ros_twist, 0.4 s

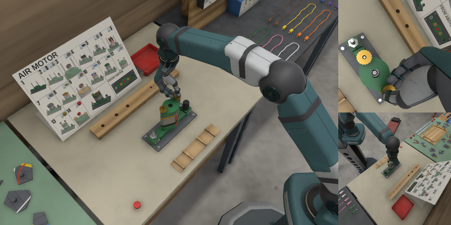R 470 -401 170, -52 31 -80, 69 -40 -60, 14, tips 15 35 124, 21 65 125, 4 64 125. Base. Camera 514 238 964, -2 -58 -82, -100 3 0

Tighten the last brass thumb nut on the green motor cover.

twist: {linear: {x: -0.012, y: -0.013, z: 0.000}, angular: {x: 0.01, y: 0.01, z: -2.03}}
gripper: {position: 0.006}
thumb: {thumb_x: 0.002, thumb_y: 0.006, thumb_z: -0.005}
index: {index_x: -0.002, index_y: -0.009, index_z: -0.002}
middle: {middle_x: 0.000, middle_y: -0.005, middle_z: -0.002}
cmd_vel: {linear: {x: 0.000, y: 0.000}, angular: {z: 0.000}}
